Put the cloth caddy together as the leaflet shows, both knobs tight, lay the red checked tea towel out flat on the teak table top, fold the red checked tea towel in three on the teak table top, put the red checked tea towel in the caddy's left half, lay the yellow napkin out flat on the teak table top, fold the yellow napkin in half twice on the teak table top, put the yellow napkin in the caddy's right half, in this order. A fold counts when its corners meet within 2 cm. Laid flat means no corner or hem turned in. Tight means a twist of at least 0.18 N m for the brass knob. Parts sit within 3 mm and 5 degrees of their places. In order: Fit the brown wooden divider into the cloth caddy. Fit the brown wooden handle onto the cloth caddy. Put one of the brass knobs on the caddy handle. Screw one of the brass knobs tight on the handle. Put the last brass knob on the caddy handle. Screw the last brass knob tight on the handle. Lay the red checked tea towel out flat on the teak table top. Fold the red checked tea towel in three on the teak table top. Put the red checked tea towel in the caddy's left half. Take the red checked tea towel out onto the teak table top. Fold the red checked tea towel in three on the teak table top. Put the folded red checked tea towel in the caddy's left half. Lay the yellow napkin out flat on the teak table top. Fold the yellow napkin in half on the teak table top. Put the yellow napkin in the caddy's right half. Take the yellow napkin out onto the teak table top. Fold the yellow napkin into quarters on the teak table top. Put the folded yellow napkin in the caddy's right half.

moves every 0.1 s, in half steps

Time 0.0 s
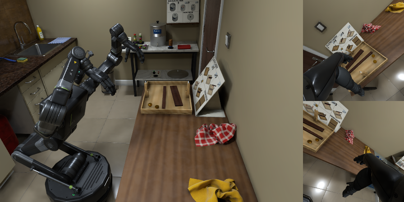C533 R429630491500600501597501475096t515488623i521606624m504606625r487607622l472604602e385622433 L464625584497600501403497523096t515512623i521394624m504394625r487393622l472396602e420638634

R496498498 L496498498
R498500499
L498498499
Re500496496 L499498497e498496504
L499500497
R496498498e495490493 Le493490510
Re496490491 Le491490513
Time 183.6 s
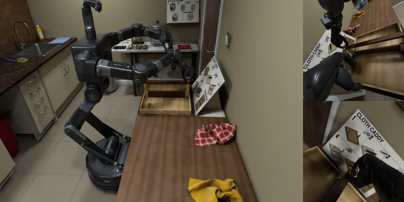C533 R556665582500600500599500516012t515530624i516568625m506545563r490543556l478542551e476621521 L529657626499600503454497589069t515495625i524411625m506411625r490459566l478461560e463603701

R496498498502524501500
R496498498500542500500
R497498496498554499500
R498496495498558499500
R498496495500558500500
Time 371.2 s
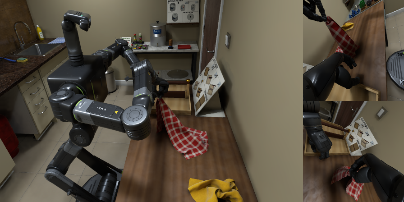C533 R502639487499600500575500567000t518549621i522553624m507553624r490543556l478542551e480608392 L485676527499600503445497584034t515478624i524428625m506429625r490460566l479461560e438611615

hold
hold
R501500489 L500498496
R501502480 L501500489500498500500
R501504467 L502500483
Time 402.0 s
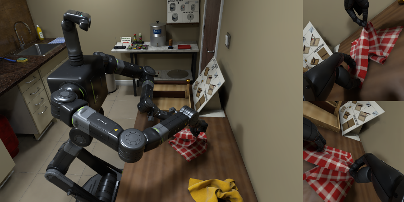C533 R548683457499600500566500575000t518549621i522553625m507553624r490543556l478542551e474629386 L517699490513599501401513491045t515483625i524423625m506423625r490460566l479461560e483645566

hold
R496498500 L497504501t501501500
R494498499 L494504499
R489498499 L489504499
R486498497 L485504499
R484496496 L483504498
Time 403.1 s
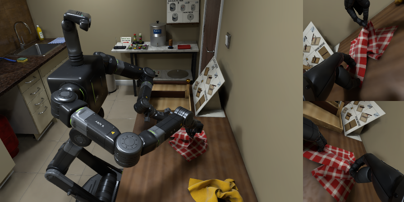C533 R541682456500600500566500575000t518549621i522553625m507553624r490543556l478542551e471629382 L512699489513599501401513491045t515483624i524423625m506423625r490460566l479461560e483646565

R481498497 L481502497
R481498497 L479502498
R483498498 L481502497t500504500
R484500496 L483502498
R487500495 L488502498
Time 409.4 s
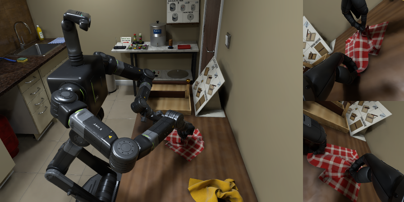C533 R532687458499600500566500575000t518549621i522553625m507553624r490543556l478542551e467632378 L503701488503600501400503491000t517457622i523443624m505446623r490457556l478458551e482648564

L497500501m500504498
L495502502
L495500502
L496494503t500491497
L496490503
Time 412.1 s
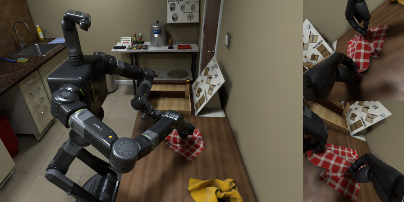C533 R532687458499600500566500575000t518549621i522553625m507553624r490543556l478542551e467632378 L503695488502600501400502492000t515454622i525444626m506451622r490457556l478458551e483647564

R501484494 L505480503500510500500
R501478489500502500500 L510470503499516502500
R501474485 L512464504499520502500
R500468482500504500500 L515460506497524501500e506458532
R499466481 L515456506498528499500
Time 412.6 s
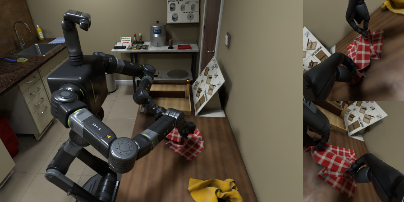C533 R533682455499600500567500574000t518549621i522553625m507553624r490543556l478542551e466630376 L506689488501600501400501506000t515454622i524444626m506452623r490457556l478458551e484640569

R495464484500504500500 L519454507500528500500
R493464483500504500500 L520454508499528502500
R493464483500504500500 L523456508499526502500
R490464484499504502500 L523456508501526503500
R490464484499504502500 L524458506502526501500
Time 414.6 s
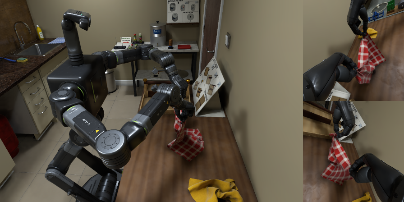C533 R527647445499600501576500565000t518549621i522553625m507553624r490543556l478542551e462613367 L529647491499600502435498576000t515454622i524444626m506452623r490457556l478458551e484610583

R493462501500502500500 L513456500500514500500
R496466500 L511462501500512500500
R496474500 L507468499500510500500
R496482500 L503478499500506500500
L500490500500504500500
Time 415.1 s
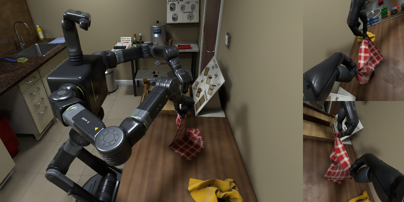C533 R527640445499600501576500565000t518549621i522553625m507553624r490543556l478542551e463610368 L532639491499600502442497582000t515454622i524445626m506452623r490457556l478458551e485607581

hold
R497498501
hold
hold
R500488500 L498490499
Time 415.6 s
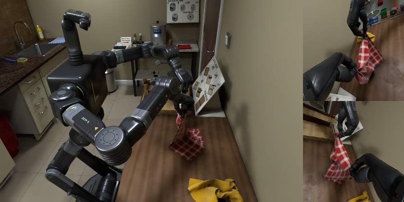C533 R526639445499600501576500565000t518549621i522553625m507553624r490543556l478542551e463610368 L532638491499600502443497582000t515454622i524445626m506452623r490457556l478458551e485607581

R503478499501502498500 L498478499499500497500
R505466498502502496500 L503466499497498496500
R507460499502500496500 L506458501497498496500
R511452497503500495500 L511450501495498497500
R513448496503500495500e503474504 L513446500495498497500e505476496
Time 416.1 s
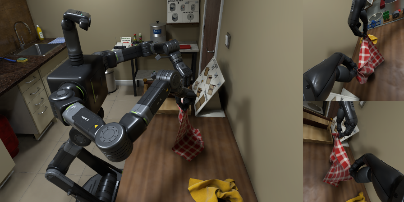C533 R529630445502600503577497564000t518549621i522553625m507553624r490543556l478542551e464607368 L534629491501600499442501581000t515454622i524445625m506452623r490457556l478458551e486605581

R516444495505500496500 L519444499496498495500
R518444496505500496500 L519446499496498495500
R518446496505502496500 L519448499496498495500
R521450495503502495500 L520450497496498495500
R521454495503500495500 L520452497496498495500
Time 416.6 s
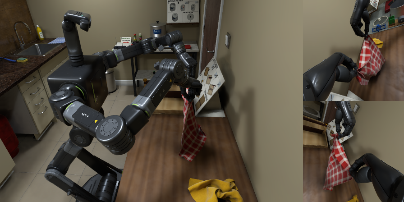C533 R534618444506600506577492563000t518549621i522553625m507553624r490543556l478542551e465602370 L540617491505600496440506580000t515454622i524445625m506452623r490457556l478458551e487599578

R523456494504500493500 L521452499493498496500
R526456493506500492500 L523454499493498496500
R528456494506500492500 L528456499494498495500
R531458493505500494500 L530456498494498495500
R533456493505500494500 L535456498492498494500
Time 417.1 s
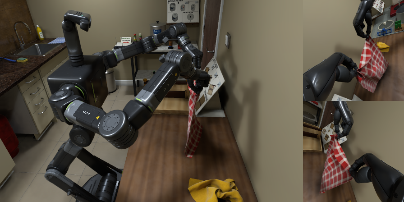C533 R542607442511599511576485563000t518549621i522553625m507553624r490543556l478542551e467599373 L547606490508599490439513578000t515454622i524445625m506452623r490457556l478458551e488596575

R535458493506500492500 L538460497492498494500
R535462493505500491500 L538464497492496494500e508484480
R536466492504502493500 L536466496494496495500
R533468493504502493500 L533470497494498495500
R526476493505500496500 L526478498496500495500
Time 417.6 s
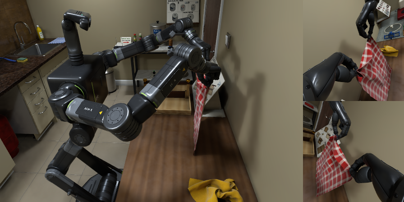C533 R552599441517598515575478562000t518549621i522553625m507553624r490543556l478542551e470595378 L557598489513598485438520576000t515454622i524445625m506452623r490457556l478458551e490593570

R518480496503500495500 L518482500497500496500
L509488500
R500494500 L502494501499498497500
L497498501
hold
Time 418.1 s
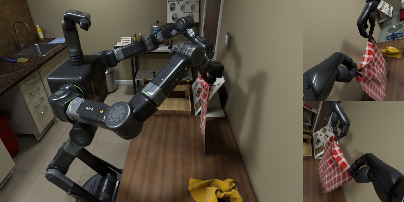C533 R554597441518597515575476562000t518550621i522553625m507553624r490543556l478542551e471595379 L559596489515598484438522575000t515454622i524445625m506452623r490457556l478458551e491592568

hold
hold
hold
hold
hold
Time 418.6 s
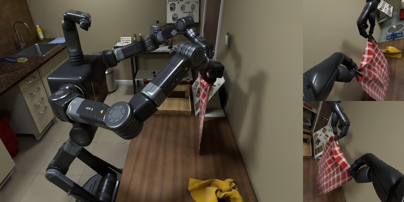C533 R554597441518597515575476562000t518550621i522553625m507553624r490543556l478542551e471595379 L559596489515598484438522575000t515454622i524445625m506452623r490457556l478458551e491593568

hold
hold
hold
hold
hold
hold
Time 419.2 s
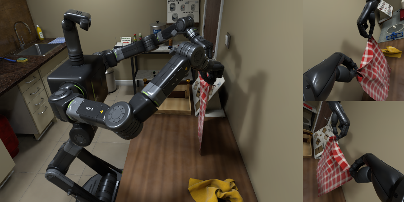C533 R554597441518597515575476562000t518550621i522553625m507553624r490543556l478542551e471595379 L559596489515598484438522575000t515454622i524445625m506452623r490457556l478458551e491593568

hold
hold
hold
hold
hold
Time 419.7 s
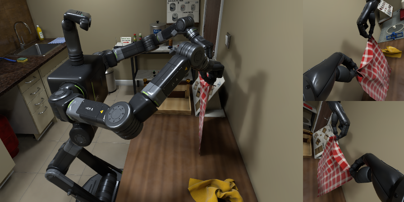C533 R554597441518597515575476562000t518550621i522553625m507553624r490543556l478542551e471595379 L559596489515598484438522575000t515454622i524445625m506452623r490457556l478458551e491593568

hold
hold
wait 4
R502498496 L501498498
R509498496 L509498496
R518498491503500499500 L517498493498502499500
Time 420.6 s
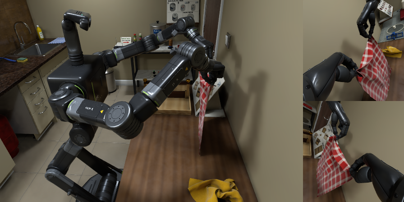C533 R555597440518597515575476562000t518550621i522553625m507553624r490543556l478542551e472595379 L560596489515598484438522576000t515454622i524445625m506452623r490457556l478458551e491593567

R524496488504498497500 L524500492496500498500
R529498483504498497500 L528500490495500497500
R530496482505500496500 L532498487
R530498482 L532496487495500497500
R530498482503500495500 L532494485496500495500
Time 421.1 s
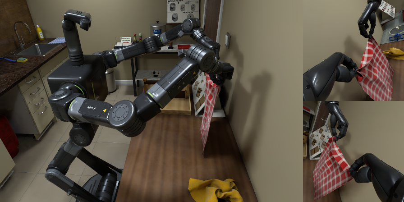C533 R562597436520596519574472561000t518550621i522554625m507553624r490543556l478542551e474595383 L568596486516597480439525575000t515454622i524445625m506452623r490457556l478458551e494593561

R530498482503500495500 L532496487496500495500
R530498482503500495500 L529498488496500495500
R530500482505500496500 L527502487496500495500
R530502482505500494500 L529504488494500495500
R526504480505500494500 L527504487494500495500
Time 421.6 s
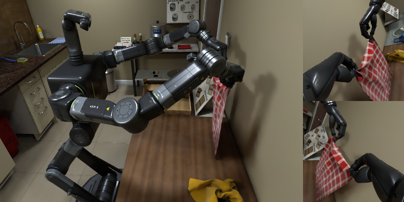C533 R571597432524595522573467560000t519550620i522554625m507552624r490543556l478542551e476596387 L576597482519595477440530574000t515454622i524445625m506452623r490457556l478458551e496594554

R523504482504500493500 L526504489494500495500
R516504486503500495500 L518502491496500495500
R511502492502500496500 L512502495
R505498496 L504500497
L498500499498500499500
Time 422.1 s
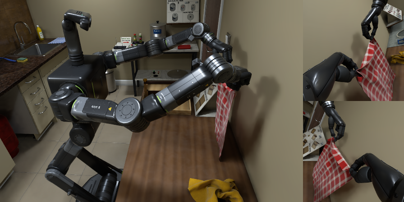C533 R576599429527593525571463560000t519550620i522554625m507552624r490543556l478542551e477597389 L581598480521594474441534573000t515454622i524445625m506452623r490457556l478458551e497595550

hold
hold
hold
hold
hold
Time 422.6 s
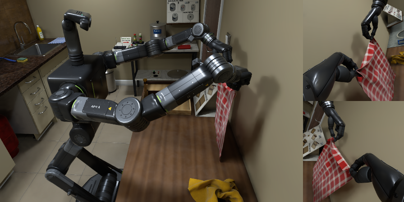C533 R576598428527593525571463560000t519550620i522554625m507552624r490543556l478542551e477596389 L581598480522594473441535573000t515454622i524445625m506452623r490457556l478458551e497595550

hold
hold
hold
hold
hold
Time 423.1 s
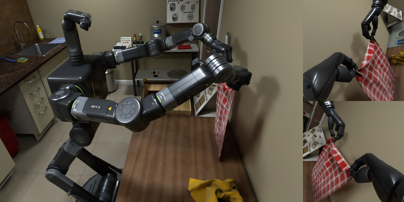C533 R576598428527593525571463560000t519550620i522554625m507552624r490543556l478542551e477596389 L581598480522594473441535573000t515454622i524445625m506452623r490457556l478458551e497595550

hold
hold
hold
hold
hold
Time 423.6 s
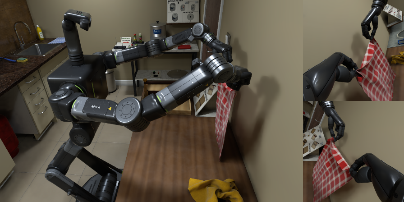C533 R576598428527593525571463560000t519550620i522554625m507552624r490543556l478542551e477596389 L581598480522594473441535573000t515454622i524445625m506452623r490457556l478458551e497595550

hold
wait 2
R493506501 L495506502502500501500
R488514501499500502500 L489514503e500502509
R483526498e491514477 L483526502504500502500
R478532500496502503500 L478532502504500502500
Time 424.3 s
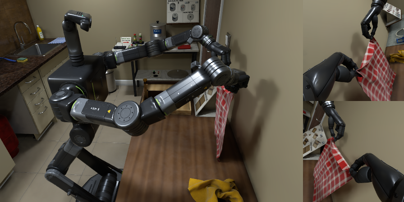C533 R574602428526593524572464560000t519550620i522554625m507552624r490543556l478542551e476598386 L579602480521594475441533573000t515454622i524445625m506452623r490457556l478458551e496596553

R470536500495502504500 L471536503504500505500
R464534504495500504500 L464534504504500505500
R460536504497500505500 L459534506507500504500
R457536505497500505500 L457534505507500504500
R456534506496500507500 L457532505504500505500e490510533
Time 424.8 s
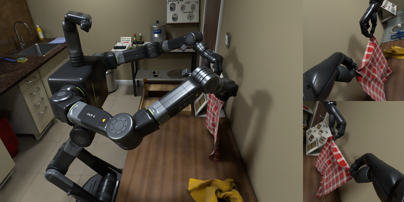C533 R565612429523595521574469560000t519550620i522554625m507552624r490543556l478542551e471604377 L570611481518596479439527575000t515454622i524445625m506452623r490457556l478458551e495601561

R458534507495500506500 L456534506504500505500
R458534507495500504500 L456534506504500505500
R456540506495498504500 L457536505504500505500
R459538506497498505500 L460532504504500505500
R459534506497500505500 L460532504504500505500
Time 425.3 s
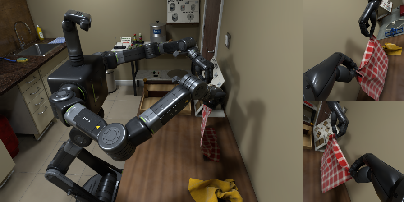C533 R555622430519597517574475562000t519550620i522554625m507553624r490543556l478542551e465609370 L560620482514597483438522575000t515454622i524445625m506452623r490457556l478458551e492604569

R459534506497500505500 L458534503504500505500
R459534506495500504500 L460536504505500503500
R459536506495500504500 L460534504505502503500
R459536506495500504500 L461536506504502505500
R459536506497500505500 L461536505503500504500
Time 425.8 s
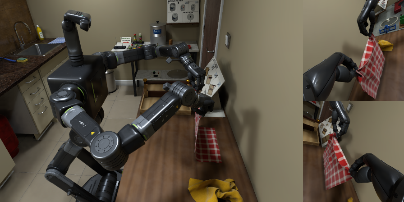C533 R545631431515598514575480562000t519550621i522554625m507553624r490543556l478542551e460613365 L550630483511598487438517577000t515454622i524445625m506452623r490457556l478458551e490608574

R459536506497500505500 L459536506503500504500e489508521
R459534506 L457536505504500502500
R461534505496500503500 L459536506505500503500
R461534505497500505500 L460538504504500505500
R461536506497500505500 L460538504504500505500
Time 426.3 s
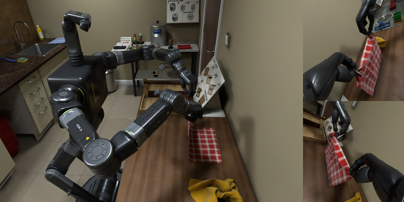C533 R535640432512599511576484563000t519550621i522554625m507553624r490543556l478542551e455616361 L540640484509599490437513577000t515454622i524445625m506452623r490457556l478458551e487610579

R461538506497498505500e480506487 L459536506
R461536506495498504500 L459536506504500502500
R461536506 L459538506505500503500
R461538506496500503500 L460540504504500505500
R459538506498500504500 L461538505503500504500
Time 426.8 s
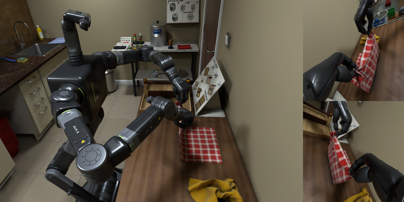C533 R525650433509599509576488564000t519550621i522554625m507553624r490543556l478542551e450618358 L531649485506600493437509577000t515454622i524445625m506452623r490457556l478458551e484614582

R460536504497500505500 L464534504503500504500
R458536503497500505500 L461534505505502503500
R460536504495500504500 L460534504505502503500
R459536506 L460538504505500503500
R461536506496500503500 L460538504503500504500
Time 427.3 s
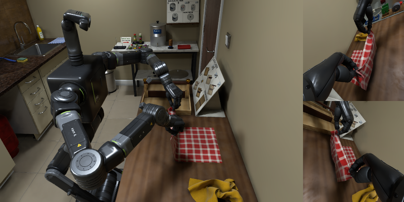C533 R515660434505600506577492564000t519550621i522554625m507553624r490543556l478542551e445621355 L521659486504600497437505577000t515454622i524445625m506452623r490457556l478458551e482618584

R461538506495500504500 L460536504503500504500
R461538506 L459536506504500505500
R459538506497500505500 L459538506505500503500
R459536506497500505500 L459538506504500502500
R457534505495500504500 L460536504504500502500
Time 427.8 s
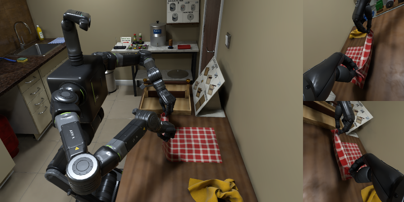C533 R506670435501600503577497564000t519550621i522554625m507553624r490543556l478542551e441624354 L511669487501600500437501578000t515454622i524445625m506452623r490457556l478458551e480622586

R457534505496500503500 L460536504504500505500e496512503
R457536505496500503500e485506494 L460536504504500505500
R459536506496500503500 L458532503504500502500
R456532506498500504500 L457532505504500502500
R453532507 L454530505
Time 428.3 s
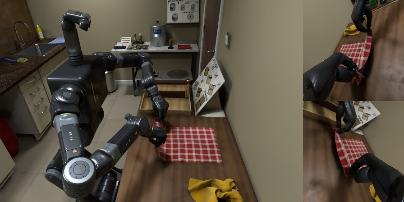C533 R495679436499600501577500564000t519550621i522554625m507553624r490543556l478542551e437627352 L501678488499600503437497577000t515454622i524444625m506452623r490457556l478458551e479626586

R454530505 L456530506
R453528507 L457530505
R459526506 L459528506
R462524503 L460524504
R471520503 L467518503
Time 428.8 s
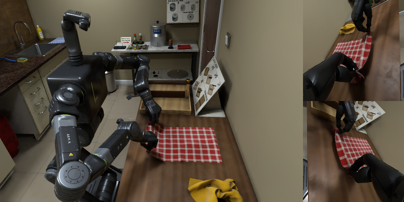C533 R485686437499600501577500564000t519550621i522554625m507553624r490543556l478542551e431629351 L491685489499600503437497577000t515454622i524444625m506452623r490457556l478458551e475632588

R478514504 L476514503
R487506502 L487508502
L495502502
hold
hold
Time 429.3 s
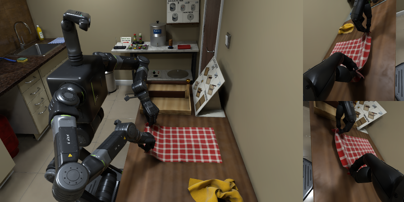C533 R483687438499600501577500564000t519550621i522554625m507553624r490543556l478542551e430630351 L489686489498600503437497577000t515454622i524444626m506452623r490457556l478458551e474634588

hold
hold
R500500500
R502500501 L502500501
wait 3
Le506486501
Le514470498
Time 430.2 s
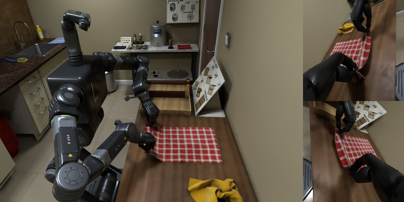C533 R483687438499600501577500564000t519550621i522554625m507553624r490543556l478542551e430630351 L489686489498600503437497577000t515454622i524445625m506452623r490457556l478458551e475633588

R500500500 Le520458497
Le521456495
Le519456494
hold
hold
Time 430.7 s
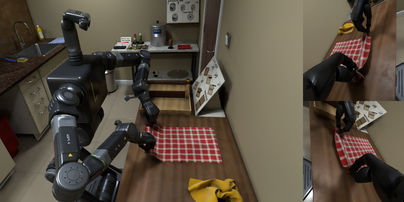C533 R483687438499600501577500564000t519550621i522554625m507553624r490543556l478542551e430630351 L489686489499600503437497577000t515454622i524444626m506452623r490457556l478458551e479624587

hold
hold
R495498502498500499500 L495498502500502500500
R490498502497498501500 L489500503502504501500
R481500501496498503500 L483502502504504502500
R477500501496498503500 L480502503504506502500e506496497
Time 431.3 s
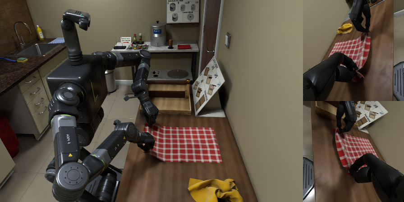C533 R481688438498600500576502565000t519550621i522554625m507553624r490543556l478542551e430630351 L487687490498600504438496579000t515454622i524444626m506452623r490457556l478458551e479624587

R476504503495498504500 L476504503504508502500
R478506504495496504500 L476508503504508502500
R478508504495496504500 L478510504504506505500
R478512502495498504500 L480514503504504505500
R481518501495500504500 L481516501505502503500
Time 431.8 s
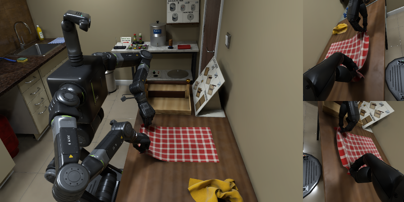C533 R475690438495600496575507566000t519550621i522554625m507553624r490543556l478542551e430632351 L482689490496600507443491582000t515454622i524444626m506452622r490457556l478458551e480624586

R485522503 L484520501505500503500
R489524503498500504500 L487524502
R492524503e503504504 L492526503
R495524502 L495524502
R497522501 L497522501
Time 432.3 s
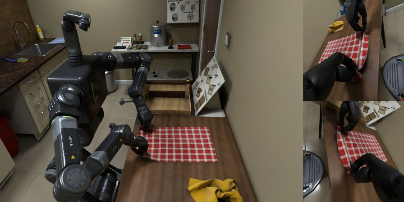C533 R473696439493600494574509566000t519550621i522554625m507553624r490543556l478542551e430634352 L479695491494599510443489581000t515454622i524444626m506452622r490457556l478458551e480628584

R498518499 L499518502
R500512500 L499512502
hold
hold
R500498500
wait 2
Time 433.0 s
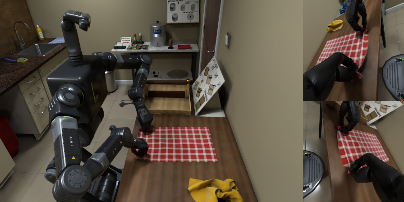C533 R472699439493600494575509566000t519550621i522554625m507553624r490543556l478542551e429635352 L478698491494599510443489581000t515454622i524444626m506452622r490457556l478458551e479630584

R498498499t500515492i498489495m498490494r500499501 L498500504t502492497i498509497m500501500r500500501l500500501
R496498498t498504498i500494498m499496497r500499502l501498502 L495500504t501499499i499505498m500497501r500501502l500500503
R495498497t497488503i501505500m500506500r500499505l501498506 L495498506t500510502i499497500m501489503r500502506l501502506
R496496495t497486504i501504501m501505501r500498506l501498508 Lt500509502i499499499m501492502r500502509l501502507
R496496495t498481504i501509501m500512503r500499504 L497498505t500515502i499493500m501489502
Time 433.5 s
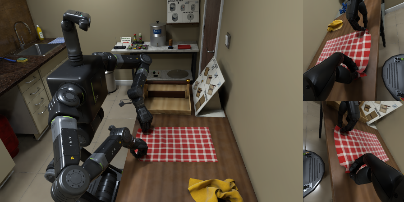C533 R471698438493600494575509566003t515539623i524557625m506557624r490541562l479539558e428635352 L478698492495599510443489581004t515462624i524443625m506443625r490460563l479460557e478630585

R495498497t499491502i500503501m500504502 L497498505t500506501i500497500m500497500l500501503
R495498497t500491500i500507500m500507500r500500502 L496498507t500508500i500493500m500493500r500500502
R495498497t500499500i500501500m500501500 L496498507t500502500i500498500m500498500
R496498495t500494500i500506500m500506500r500500502 L496498507t500507500i500493500m500492500
R496498495t500499500i500502500m500502500r500500502 L497498505t500502500i500498500m500497500
